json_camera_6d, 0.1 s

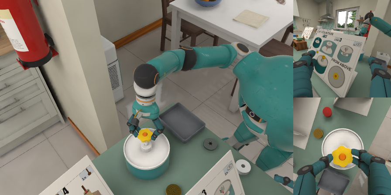R -4 125 842, -1 79 61, -92 -25 31, 41, tips 0 -30 145, 12 29 146, -12 28 146. L 348 279 625, -97 -9 24, 23 -75 62, 126, tips 0 75 145, 12 -74 147, -12 -74 147. Base. Camera 1743, -5 -68 -73
{"right": {"position": [-0.004, 0.125, 0.842], "rotation": [-0.400, 0.553, -0.731, -0.917, -0.250, 0.312], "gripper": 0.041, "thumb": [0.000, -0.030, 0.145], "index": [0.012, 0.029, 0.146], "middle": [-0.012, 0.028, 0.146]}, "left": {"position": [0.348, 0.279, 0.625], "rotation": [-0.123, -0.652, -0.748, 0.227, -0.753, 0.618], "gripper": 0.126, "thumb": [0.000, 0.075, 0.145], "index": [0.012, -0.074, 0.147], "middle": [-0.012, -0.074, 0.147]}, "base": [0.000, 0.000, 0.000]}

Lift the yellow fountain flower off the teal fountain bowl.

{"right": {"position": [-0.003, 0.113, 0.854], "rotation": [-0.423, 0.546, -0.723, -0.906, -0.268, 0.328], "gripper": 0.026, "thumb": [0.000, -0.001, 0.134], "index": [0.012, 0.006, 0.140], "middle": [-0.012, 0.007, 0.140]}, "left": {"position": [0.348, 0.279, 0.625], "rotation": [-0.123, -0.652, -0.748, 0.227, -0.752, 0.618], "gripper": 0.126, "thumb": [0.000, 0.075, 0.145], "index": [0.012, -0.074, 0.147], "middle": [-0.012, -0.074, 0.147]}, "base": [0.000, 0.000, 0.000]}
